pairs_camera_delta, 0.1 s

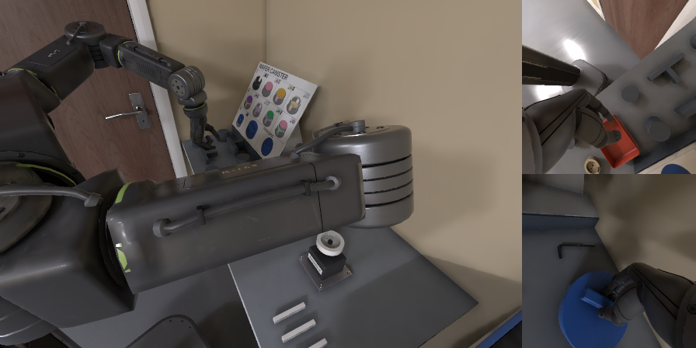R 191 51 681, -12 89 45, 65 -27 71, 11, tips 9 22 104, 18 43 103, 3 47 103, -11 49 101, -23 48 92. L -144 -98 738, 62 37 69, 61 -78 -13, 9, tips 13 -24 105, 13 -54 105, 6 -37 63, -8 -34 55, -18 -33 50. Base. Camera 1352, -1 -81 -58

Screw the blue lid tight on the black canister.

R: position x=+0 y=+15 z=+8 rotation rx=+0.2 ry=+12.3 rz=+9.4 grip=-11 thumb thumb_x=+7 thumb_y=+33 thumb_z=-13 index index_x=-2 index_y=-11 index_z=-5 middle middle_x=+0 middle_y=-6 middle_z=-2 ring ring_x=+0 ring_y=-3 ring_z=-1 little little_x=+1 little_y=-4 little_z=-1 | L: position x=+2 y=+0 z=+0 rotation rx=+0.0 ry=-0.1 rz=+0.1 grip=-1 thumb thumb_x=+0 thumb_y=+0 thumb_z=-1 index index_x=+0 index_y=+0 index_z=+0 middle middle_x=+0 middle_y=+0 middle_z=+0 little little_x=+0 little_y=+0 little_z=+0 | base forward=+0 left=+0 turn_left=+0.0
